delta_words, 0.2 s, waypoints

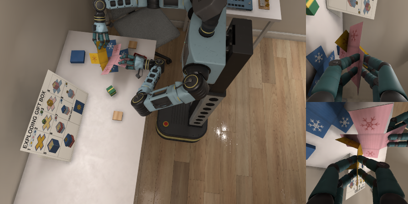R -271 1107 777, -3 75 -66, 75 -41 -51, 0, tips 19 -4 129, 19 7 129, -19 7 131, -19 -4 131. L -156 1148 705, -99 5 16, -6 -100 -6, 0, tips 19 12 129, 19 1 128, -19 -3 130, -19 7 130. Base. Camera 2118, 2 93 37, 100 -2 0

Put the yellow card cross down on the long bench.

R right 2 down 2 away 4 tipnear 3 cw 1t500518489i500471480m500467476r500533475 L near 1 ccw 1 open 1t500482491i500527477m499533473r500464469 B500500500
